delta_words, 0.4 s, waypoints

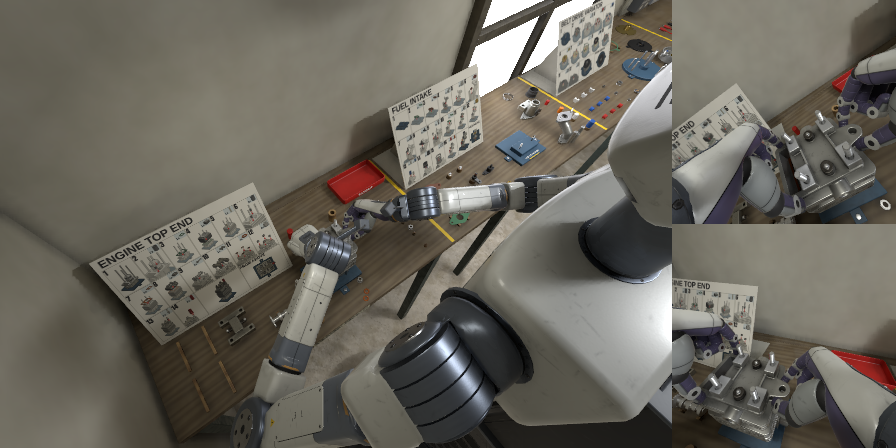R 37 770 466, -48 81 -33, -58 -1 82, 9, tips 16 32 124, 15 67 125, 7 45 62, -10 42 56, -22 42 51. L -57 762 402, 6 100 6, 60 1 -80, 53, tips 15 -1 124, 15 -92 125, 6 -45 62, -10 -43 56, -22 -41 51. Base. Camera 950, 0 84 54, 100 0 0

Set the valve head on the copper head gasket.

R right 1 up 1 near 1 tipaway 0 close 9t505515495i503483495m500500500r500500500l500500500 L right 1 tipnear 1 close 15t505459495i502538496m500500500r500501500l501500501 B500500499
